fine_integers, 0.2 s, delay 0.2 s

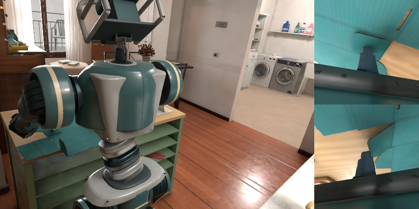R 650 -216 55, 38 3 -92, -11 99 -1, 0. L 623 60 23, 34 -12 -93, -10 98 -17, 0. Base. Camera -579 383 663, 69 -63 -36, -65 -76 10
64976,-21572,5531,-1491,27459,188,0,62303,6044,2300,-1857,27879,-2120,0,0,0,0

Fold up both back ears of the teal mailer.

64607,-18429,7495,-1468,27066,476,0,62268,5938,1901,-1858,27901,-2153,0,-4,4,0
